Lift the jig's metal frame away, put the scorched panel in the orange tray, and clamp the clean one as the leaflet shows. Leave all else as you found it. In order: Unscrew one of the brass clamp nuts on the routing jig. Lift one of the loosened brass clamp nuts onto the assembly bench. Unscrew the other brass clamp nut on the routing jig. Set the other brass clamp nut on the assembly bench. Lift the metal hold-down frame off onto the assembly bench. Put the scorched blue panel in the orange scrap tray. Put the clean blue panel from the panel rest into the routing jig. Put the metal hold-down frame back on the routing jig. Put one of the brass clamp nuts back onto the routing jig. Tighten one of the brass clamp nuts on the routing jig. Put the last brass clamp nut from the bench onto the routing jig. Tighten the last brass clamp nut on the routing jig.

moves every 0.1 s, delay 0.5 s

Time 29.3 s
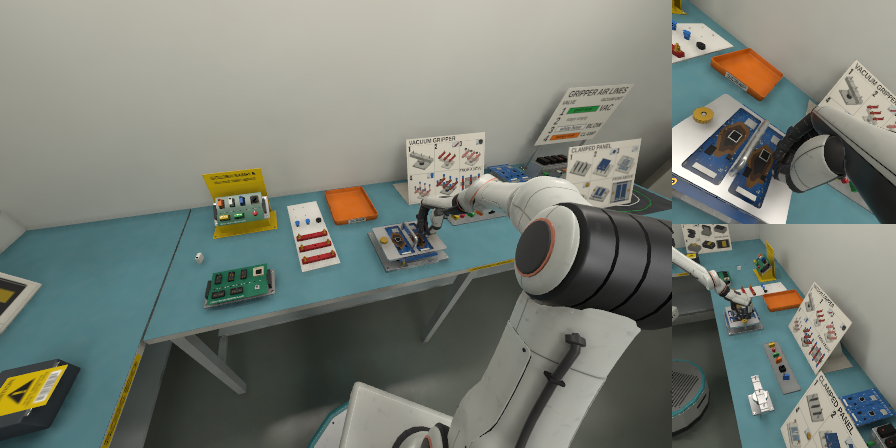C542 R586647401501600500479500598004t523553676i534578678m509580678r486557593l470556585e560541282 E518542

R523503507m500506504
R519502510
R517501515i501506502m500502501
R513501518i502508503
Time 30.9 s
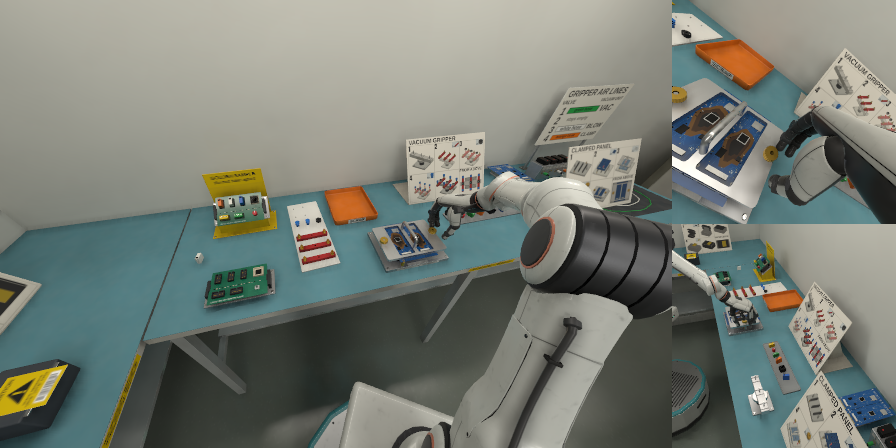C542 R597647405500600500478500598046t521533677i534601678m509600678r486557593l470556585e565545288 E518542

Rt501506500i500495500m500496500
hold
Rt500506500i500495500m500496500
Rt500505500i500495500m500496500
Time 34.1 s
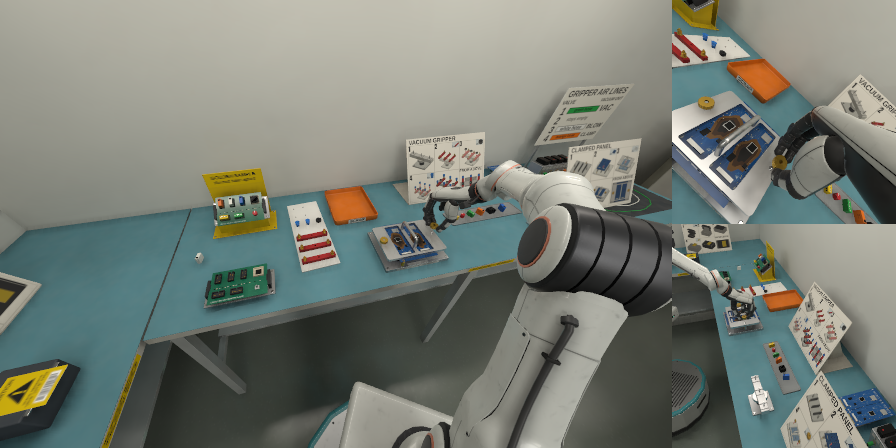C542 R594641406500600500459500591020t521545676i533588678m508586677r485561579l469559572e567547290 E518542

R527495504500516500500i499491498
R526502504500516500500t501517495i499490497m500492497
R523515504500515499500t501519494i498489497m500491497
R519527503500513499500t501520494i498488497
R513534501501509499500i498488496
R509533500501505499500m500491496
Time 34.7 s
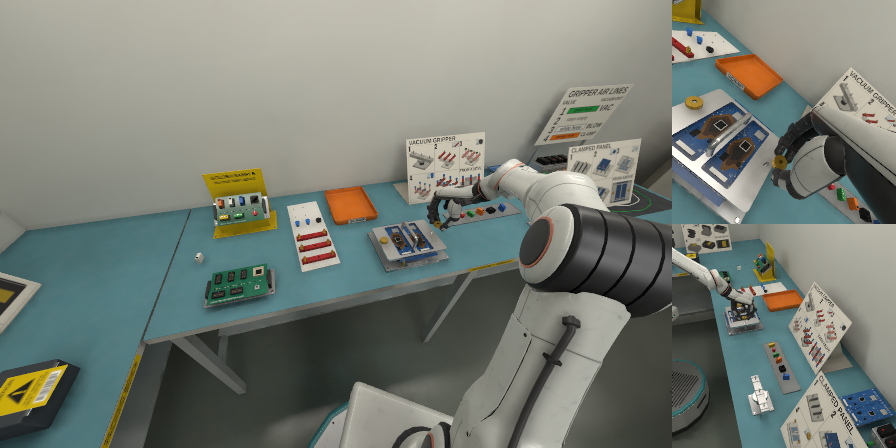C542 R600639407500600500471500596020t521545676i533588678m508586677r485561579l469559572e568547290 E518542

R503530499
R500525499501501499500
R499516499
R499507500t501515496i498492498m500493498
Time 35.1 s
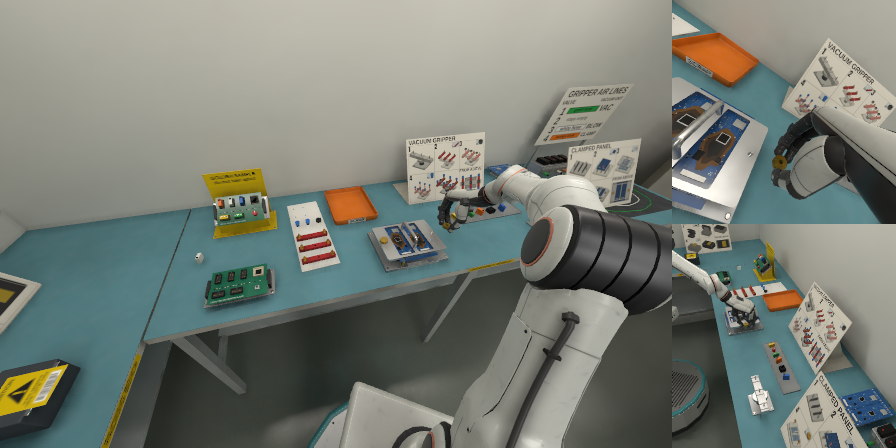C542 R609648409499600499492501600020t521546676i534588678m509586678r485561579l469559572e570549292 E518542

Rt500505499i499497499m500498499
Rt500499500i500501500m500501500
Rt500499500i500501500
Rt500498500i500501500m500501500
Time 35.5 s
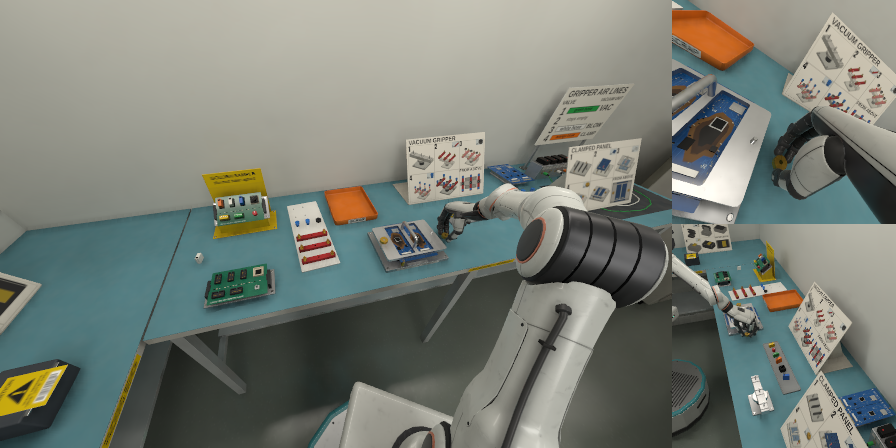C542 R611660409500600499495501600020t520545676i534587678m509586677r485561579l469559572e572552295 E518542

Rt500497500i500502500m500502500
Rt500493500i500505500m500507500r500499502l500499502
Rt501486500i500513499m500514499
Rt501485501i499513500m500512500r500497508l501497507
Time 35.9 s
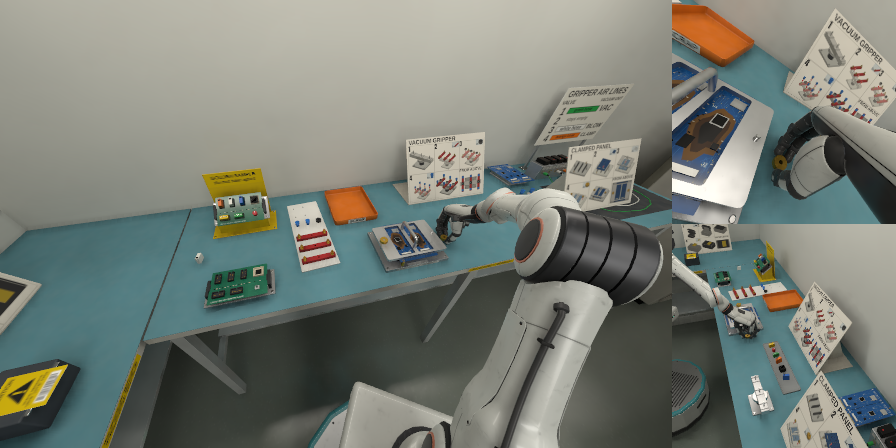C542 R611661409500600500495500600023t520544676i534589678m509587678r485561579l469559572e572552295 E518542

Rt501487500i499507500m500507500r500498505l501499504
Rt501491500i500500501m500501500r501496506l501498508
Rt501494500i500498500r501498505
Rt500500501r500500507l501499506
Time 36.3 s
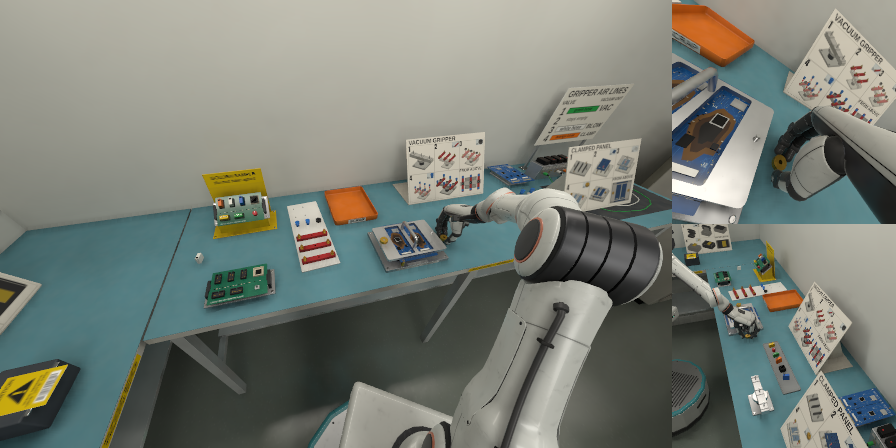C542 R611661409500600500495500600030t520541676i534593678m509592678r485560580l469559573e572552295 E518542

Rt500510499i499497499m500497499r499501504l501500502
Rt501520497i499493498m500493498r499502498l501501497
Rt501526495i499490498m500490497r500500496
R500500499t501519496m500492498r500500496
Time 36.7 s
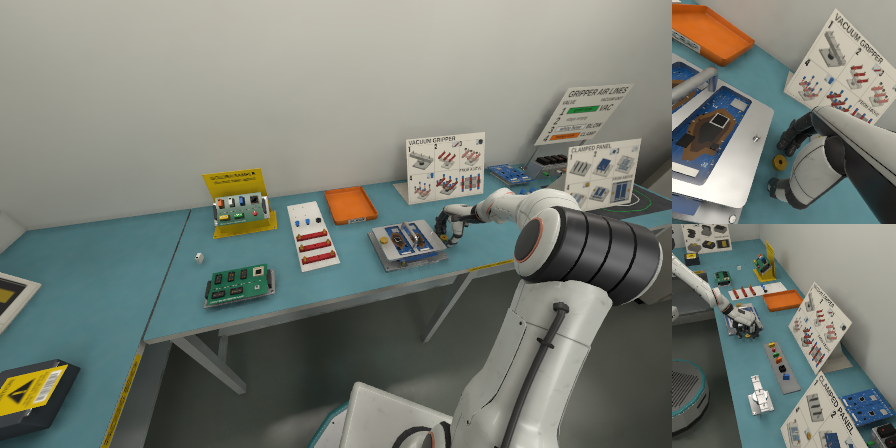C542 R611661409500600500495500600054t521526676i534602678m509601678r486556588l469556580e572552295 E518542

R500496499t499489503i501506502m500506502r500500503l500500502
R499481499t499482504i501509502m500509503r500500503
R497465498t499481504m500509503r500500503
R489455495500499500500t500494501i500502500m500503501r500500503l500499502
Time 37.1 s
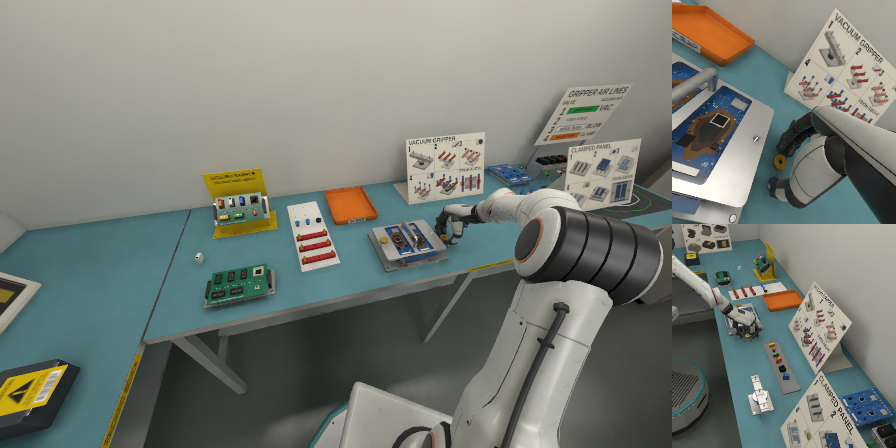C542 R611661409500600499495501600037t522539675i533597677m509597676r486557591l470556582e572552295 E518542

R481453492500498500500t500506500i500497500m500497500r500500502
R476453491499498500500t500510500i500495500m500494500
R473457491499498500500i500495500
R466468491499497500500t500506500i500495500m500495500l501500500
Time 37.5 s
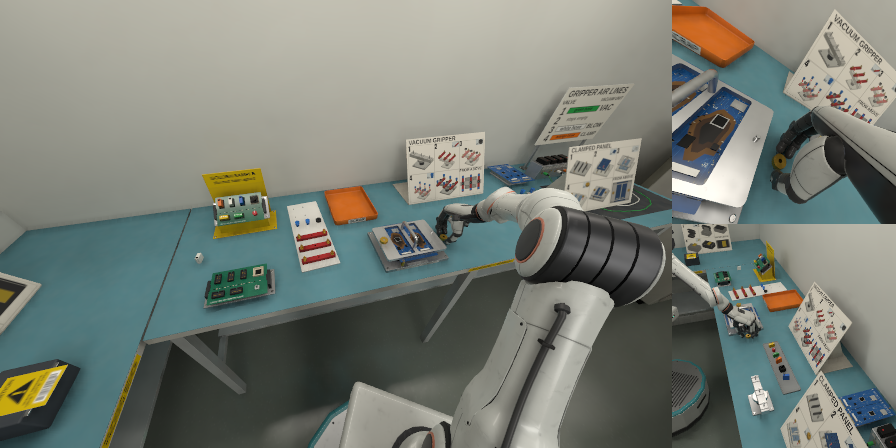C542 R610656409500600500495500600045t521534676i534601678m509600678r486557592l469556583e570550293 E518542

R459480489499496501500t500505500i500495500m500494500
R453491488499495501500t500505500i500495500
R449497486500495500500t500505500i500495500m500495500
R449500485500495500500t500505500i500495500m500494500
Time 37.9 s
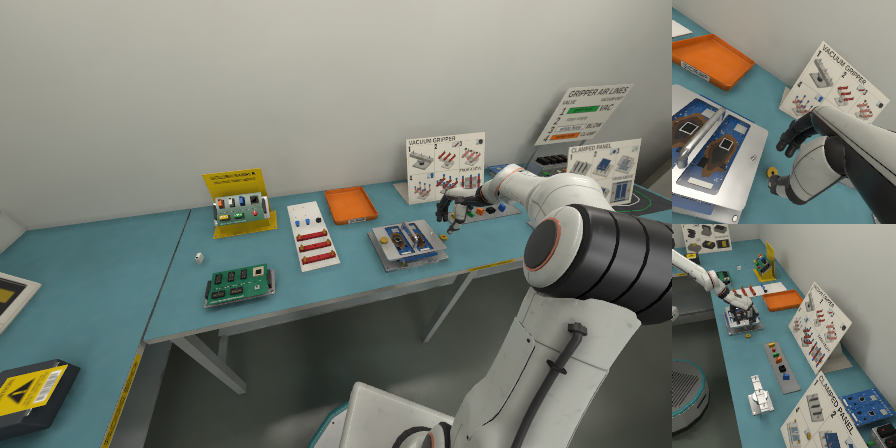C542 R602636406500600500493500600039t521537677i534598678m509597678r486557594l469555584e563543284 E518542

R449501484499496501500t500506500i500495500
R454507485499496501500t500506500i500495500m500494500
R459514486500496501500t500506500i500495500m500494500
R474520491500497501500t500505500i500495500m500494500
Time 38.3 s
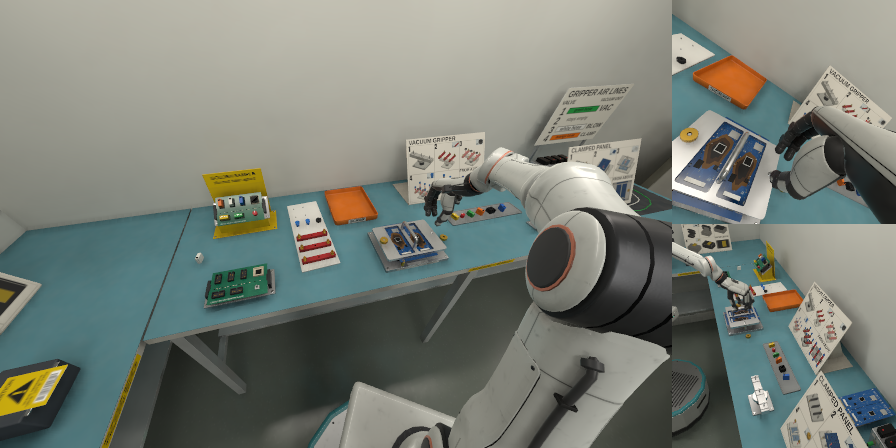C542 R583629402501600500487500599027t521543677i534592678m509591678r486557594l470556584e555538276 E518542

R486522495i500495500
R495518497t500502499i500499499m500499499
R497511498i500497500m500499500
R498505498
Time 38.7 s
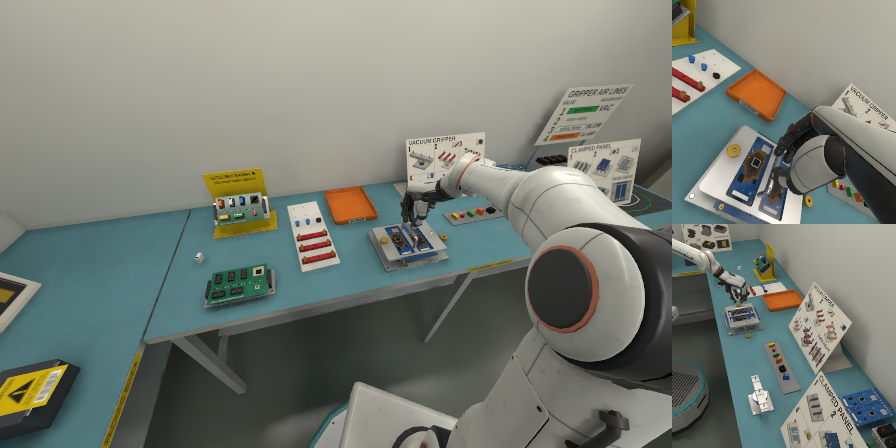C542 R562631396501600500481500598013t522550677i534586678m509584678r486557594l470556584e549535269 E518542

R499502499
hold
Ri500499500
hold
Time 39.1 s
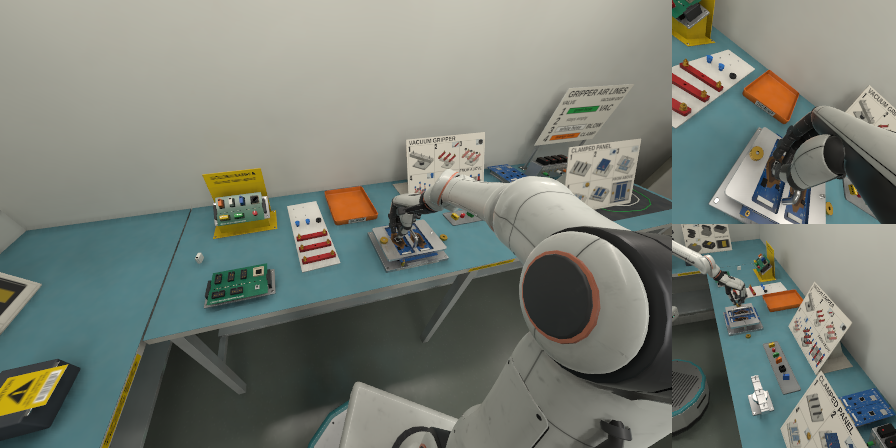C542 R556640394501600500479501598004t522555677i534581678m509579678r486557594l470556584e549535270 E518542

hold
R501507499500499500500
R501515498
R501516498
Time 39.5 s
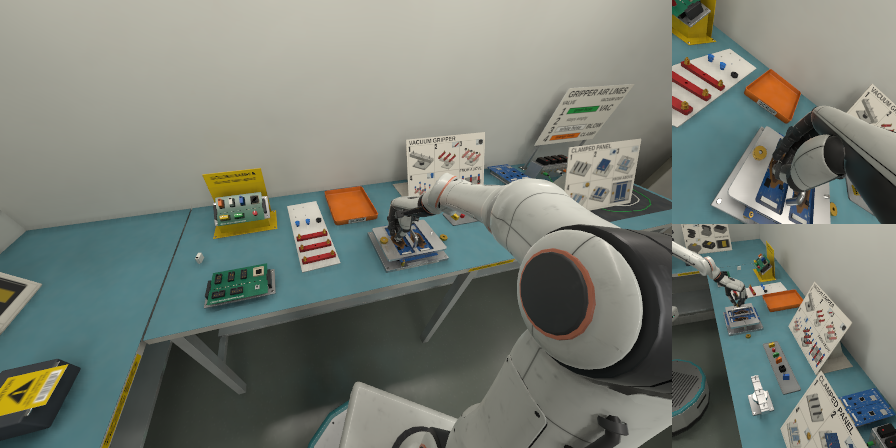C542 R555641394500600500479500598003t522555676i534579678m509579678r486557594l470556584e549535270 E518542

R499510499
R493505504
R487501510
R486499514
R485499515
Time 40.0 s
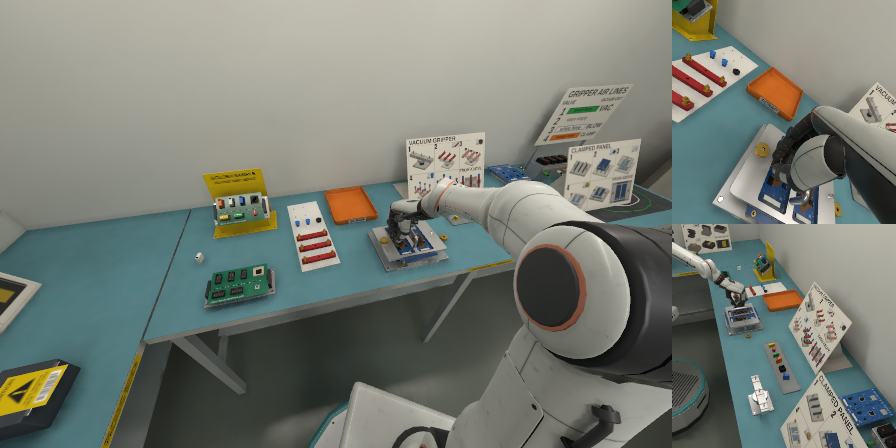C542 R556646394500600499478501597002t522555676i534578678m509579678r486557594l470556584e550536272 E518542

R483499512
R481498508
R480498500
R478499493t506500501
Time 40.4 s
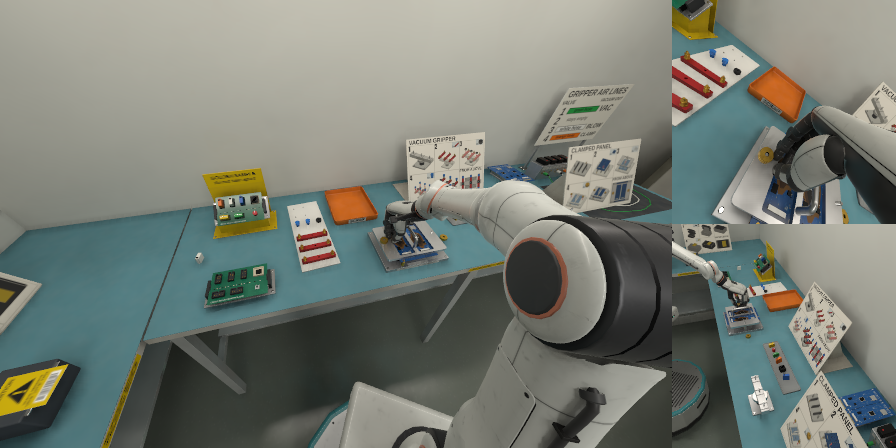C542 R551648398500600499478501598002t522555676i534578678m509579678r486557594l470556584e549537276 E518542

R481499485t511497502
R487500478t510492504
R494499476t505490504
R497498477t500495502
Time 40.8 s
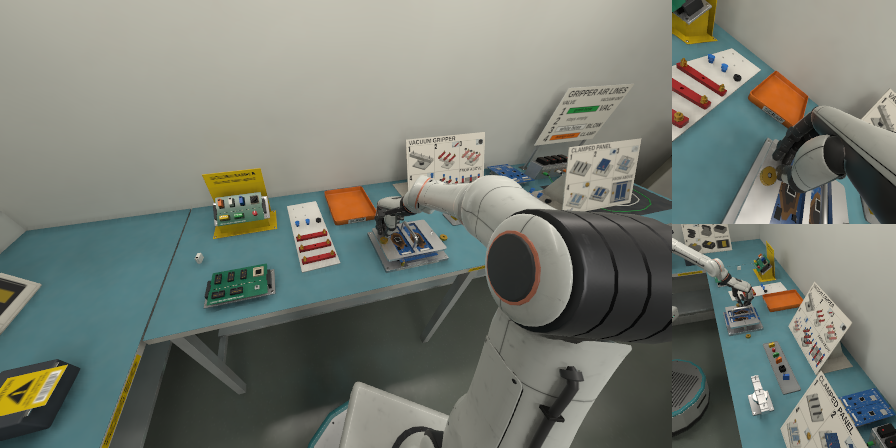C542 R544648402501600499477501597000t513557675i534578678m509579678r486557594l470556584e547538279 E518542

R499499478t497500500
R504500479t496502499
R512500483m500496498
R519500488t499501499m500495497
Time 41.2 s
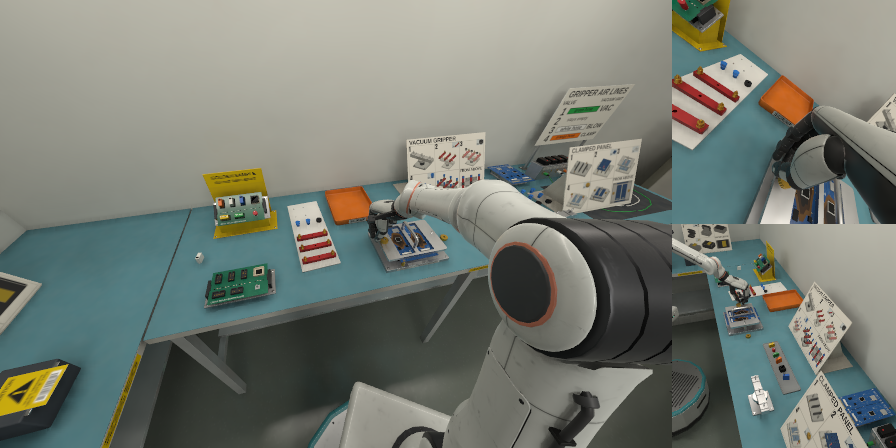C542 R538648395501600500478500598004t525554678i534578678m509579678r486557594l470556584e546536273 E518542

R523500495
R525501501
R524501505m499503502
R521500507m499505503
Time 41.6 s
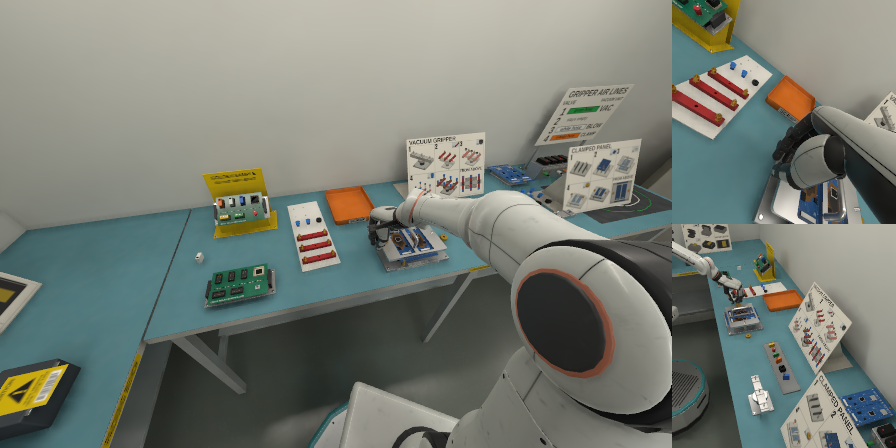C542 R539647387500600500478500597003t522554677i534578678m509579678r486557594l470556584e546534265 E518542

R516500512m500503502
R512500517i501505501
R503501519i501507502
R494500520i502510503
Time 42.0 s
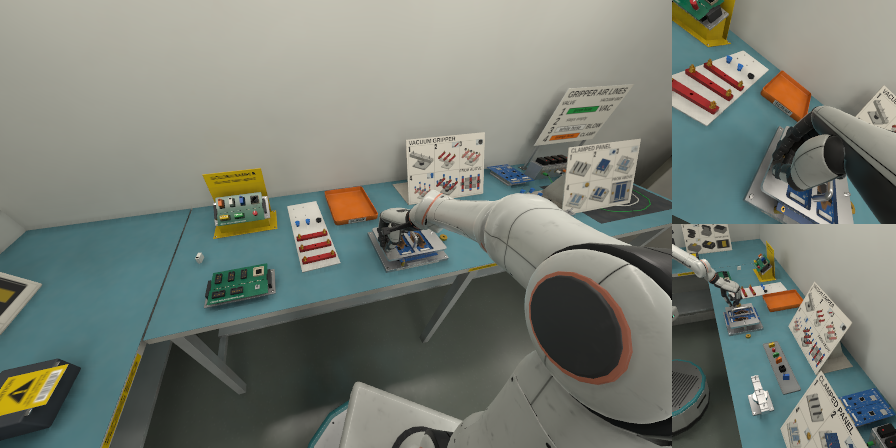C542 R548647387500600500478500597001t522554677i533576678m509576676r486557594l470556584e547534266 E518542

R487499519i503513505
R482500516i503514505
R480500514i502509503
R482498511i500500499
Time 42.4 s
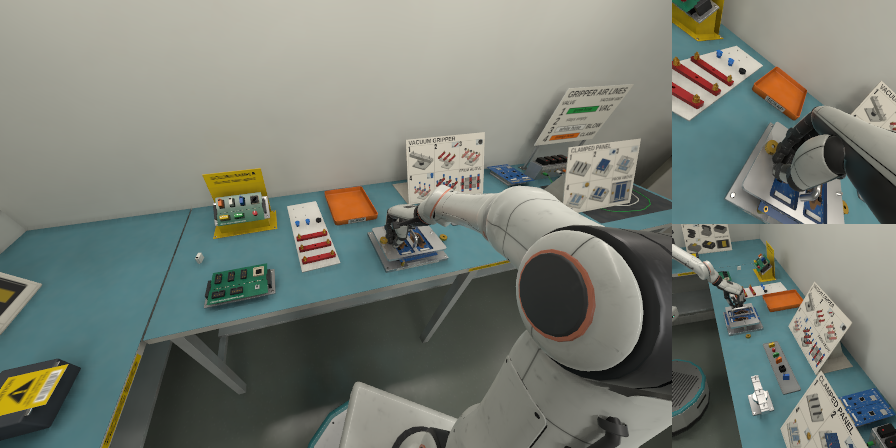C542 R553648393500600499477501597000t521554677i532570675m509579678r486557594l470556584e549536272 E518542

R480499504t505502500i500497499
R479500495t508502500i499495498
R480499486t513500501i499496499
R485499479t513493503
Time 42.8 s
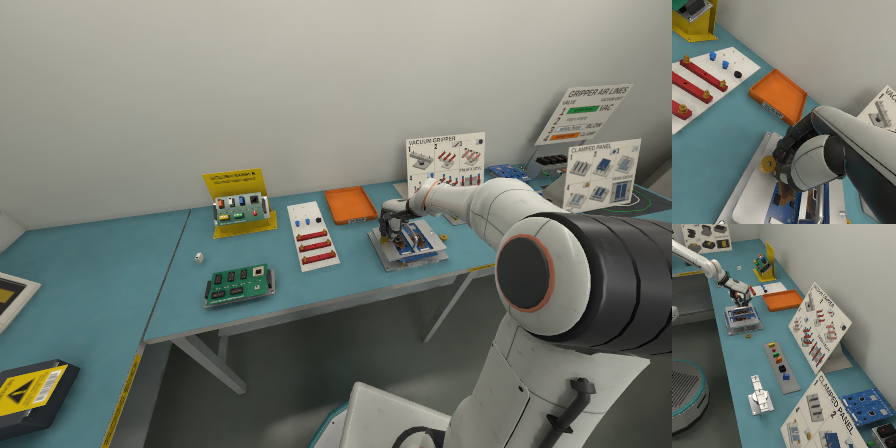C542 R548648400501600499478501597007t517553677i534583680m509579678r486557594l470556584e548538278 E518542

R492500477t506491503
R495499478t500496501
R499499478t496499500
R504499479t495501499m500499499
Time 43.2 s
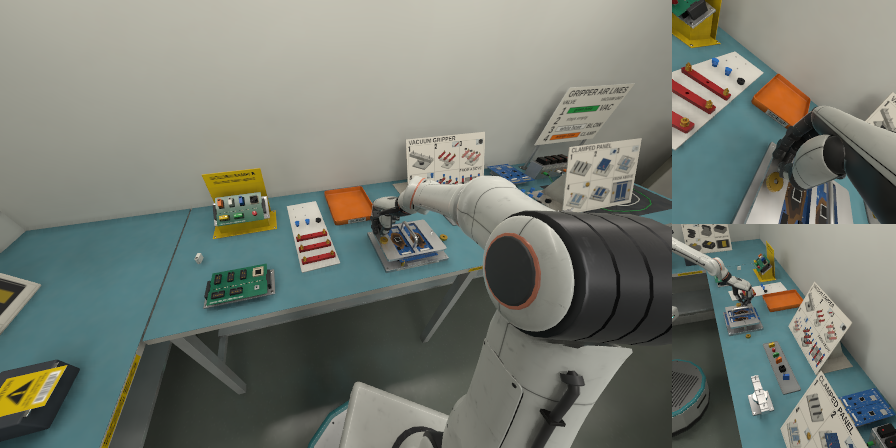C542 R540647400501600500477501597000t521562674i534580678m509580679r486557594l470556584e546537276 E518542

R511499483
R517500488t498500500
R523500495m499497499
R526500502
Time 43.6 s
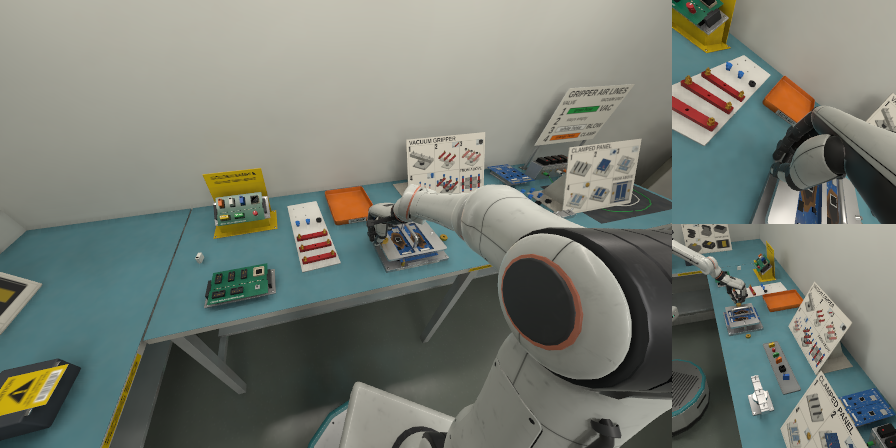C542 R537648391501600500478500598005t525553677i533578678m509580679r486557594l470556584e545535269 E518542

R525501507m500504502
R522501509m500505503
R518500513m500505502
R514500516i501506502m500501501
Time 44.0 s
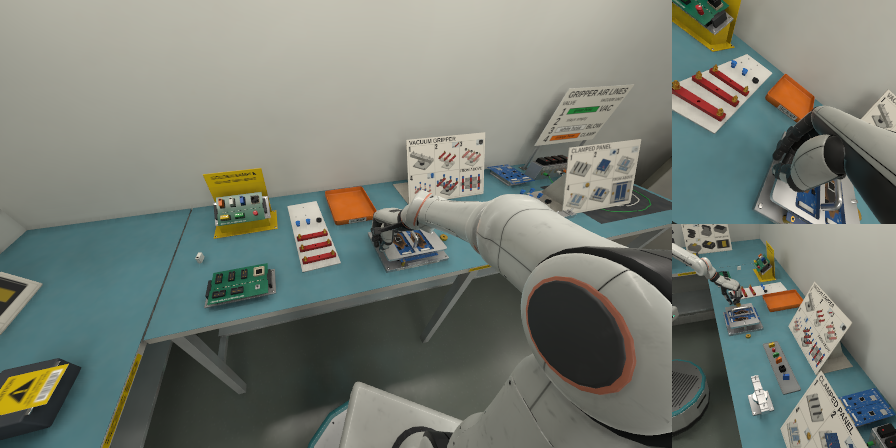C542 R543647386500600501478500597001t521554677i533578678m509574675r486557594l470556584e546534265 E518542

R507502511i502508503
Ri502511504
R500500501i503511504
Ri503511504
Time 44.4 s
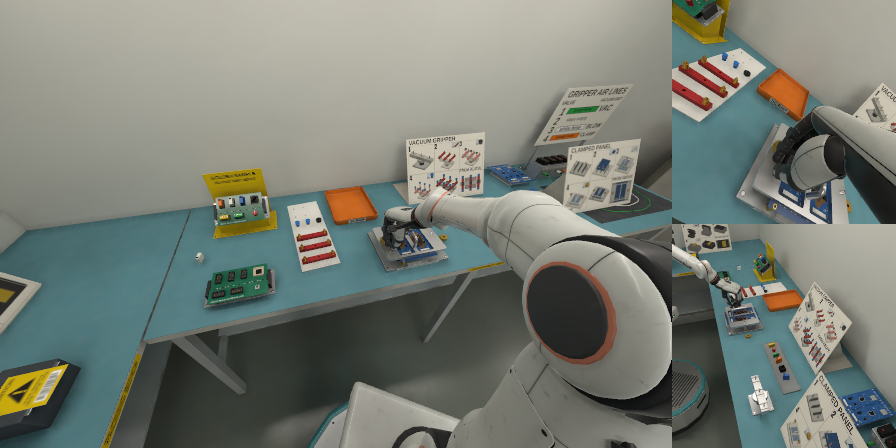C542 R552647389500600500478500597001t521554677i532572676m509579678r486557594l470556584e548535269 E518542

R498500501i503511503
R495499508
R491499516i502511503
R486500518i503511503
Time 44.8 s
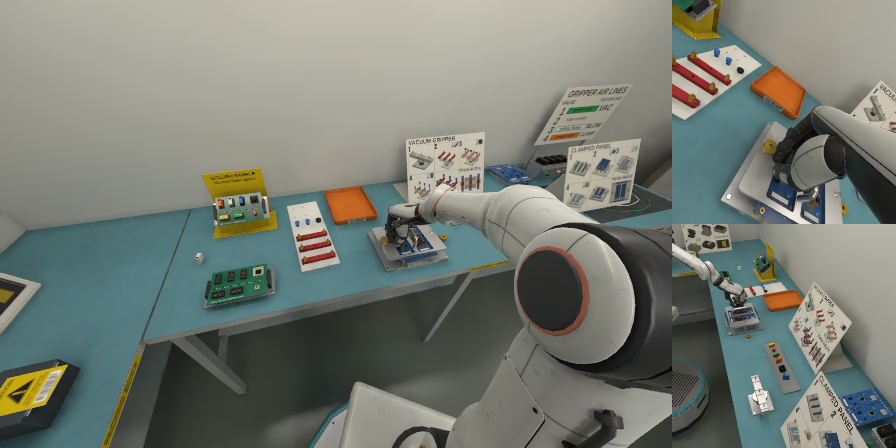C542 R554647392500600500478501597002t521554677i533575677m509579678r486557594l470556584e549536271 E518542

R484500516
R485498514i500497499
R483498511i498493498
R480498504t505503500i498493498
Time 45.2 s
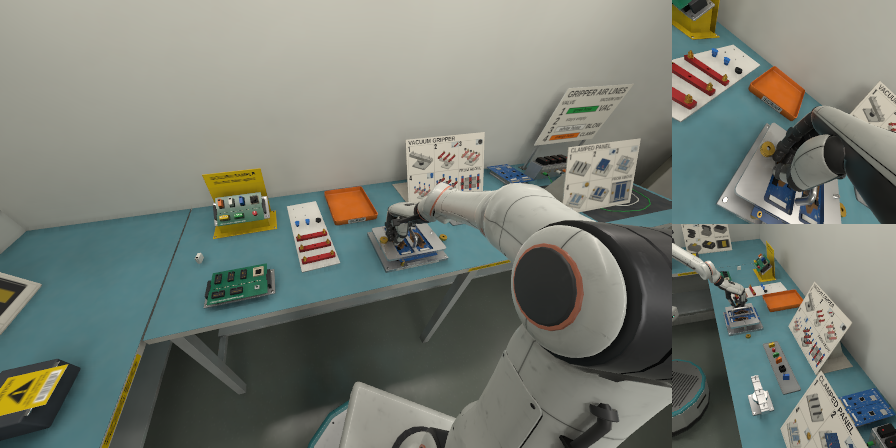C542 R553647396500600500478500598005t521554677i534582679m509579678r486557594l470556584e549537274 E518542

R478499495t507502500
R480499486t511500500
R485499479t511493502
R492500477t505491503
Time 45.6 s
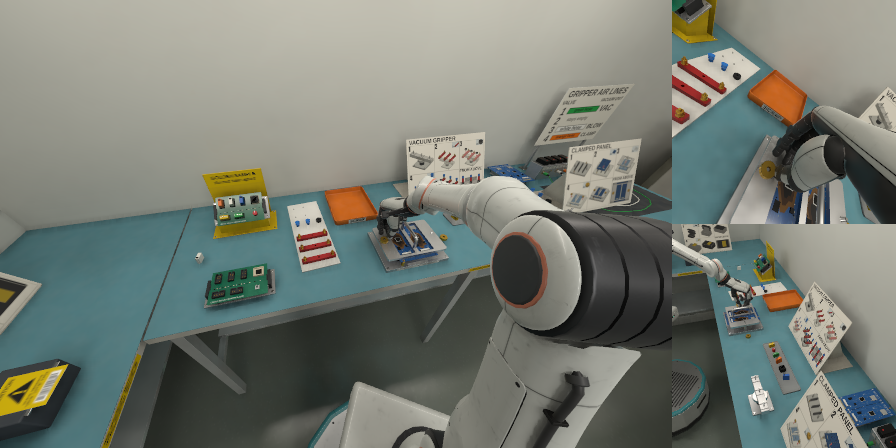C542 R546647402501600499478501597006t516553677i535583679m509579678r486557594l470556584e548538279 E518542

R496499478t500494502i500499500m500500499
R498498479t497499501
R502499478t496501500
R510500481m500496499
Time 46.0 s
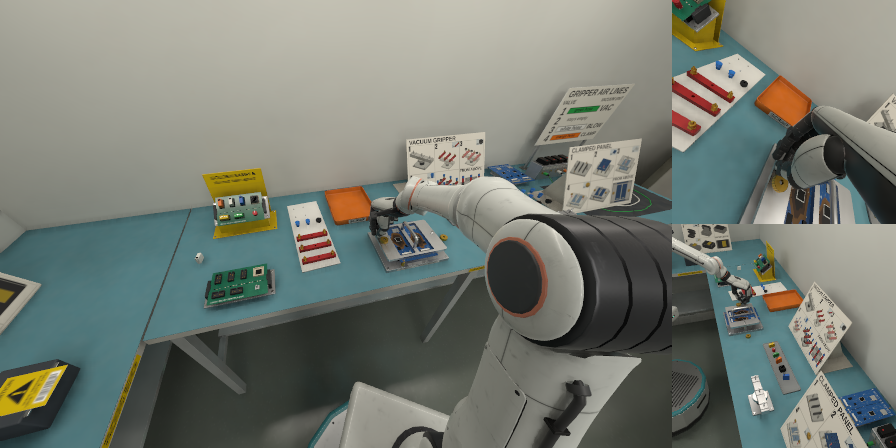C542 R539647398501600500478500597000t524559675i534579678m509579679r486557594l470556584e546537275 E518542

R517500487m500496499
R522500495m500496499
R525500501
R525501505m500504502
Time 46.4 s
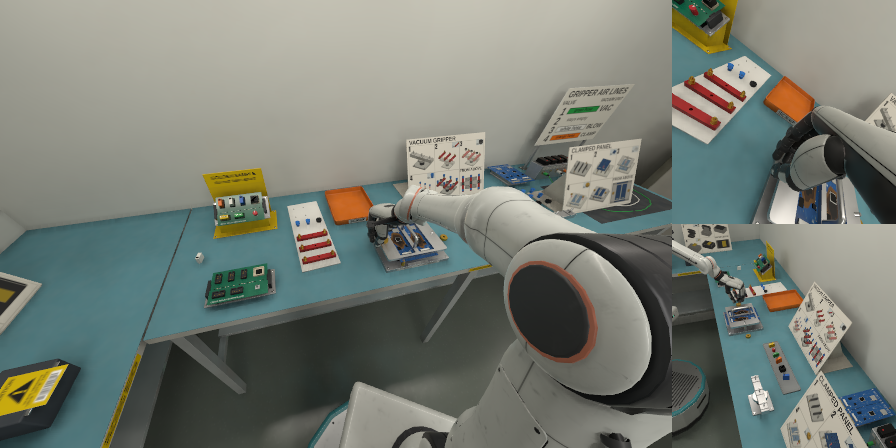C542 R537647389500600500478500598005t523554677i534578678m509582679r486557594l470556584e545534267 E518542

R522502507
R518501511m500505502
R514500516i501505501m500502500
R505501520i501508502m500501500
